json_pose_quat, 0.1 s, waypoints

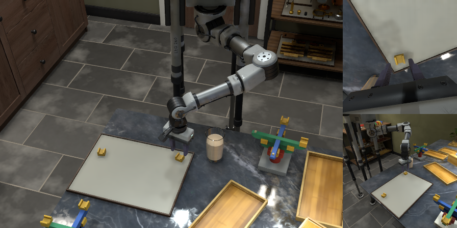R 684 -123 62, 0 0 -100, -47 -89 0, 46. Base. Camera 1881 -45 1358, -73 -6 -68, -5 100 -4
{"arm": {"position": [0.684, -0.123, 0.062], "rotation": [0.002, -0.971, 0.240, -0.001], "gripper": 0.046}, "base": [0.000, 0.000, 0.000]}

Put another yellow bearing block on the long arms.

{"arm": {"position": [0.684, -0.123, 0.059]}}
